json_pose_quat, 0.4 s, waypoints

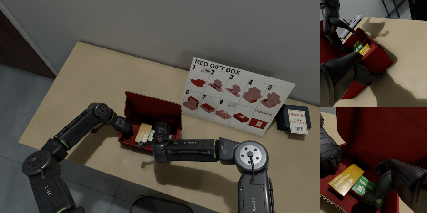R 478 117 87, 2 20 -98, 100 -1 1, 68, tips 13 -1 104, 18 79 105, 3 79 105, -11 80 102, -23 81 89. L 473 270 14, -1 0 -100, 10 99 0, 3, tips 11 -32 104, 16 -48 104, 3 -48 103, -11 -49 104, -23 -48 91. Base. Camera 220 43 1027, 38 8 -92, 21 -98 0
{"right": {"position": [0.478, 0.117, 0.087], "rotation": [0.067, -0.707, -0.700, -0.078], "gripper": 0.068, "thumb": [0.013, -0.001, 0.104], "index": [0.018, 0.079, 0.105], "middle": [0.003, 0.079, 0.105], "ring": [-0.011, 0.080, 0.102], "little": [-0.023, 0.081, 0.089]}, "left": {"position": [0.473, 0.270, 0.014], "rotation": [0.004, -0.051, -0.999, 0.000], "gripper": 0.003, "thumb": [0.011, -0.032, 0.104], "index": [0.016, -0.048, 0.104], "middle": [0.003, -0.048, 0.103], "ring": [-0.011, -0.049, 0.104], "little": [-0.023, -0.048, 0.091]}, "base": [0.000, 0.000, 0.000]}

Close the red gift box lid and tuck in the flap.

{"right": {"position": [0.479, 0.116, 0.128], "rotation": [0.067, -0.708, -0.699, -0.078], "thumb": [0.013, -0.002, 0.104], "middle": [0.003, 0.080, 0.105], "little": [-0.023, 0.081, 0.090]}, "left": {"position": [0.473, 0.270, 0.013], "rotation": [0.003, -0.051, -0.999, -0.001], "gripper": 0.000, "thumb": [0.015, -0.061, 0.089], "index": [0.017, -0.029, 0.094], "middle": [0.004, -0.042, 0.101], "ring": [-0.010, -0.044, 0.101]}}
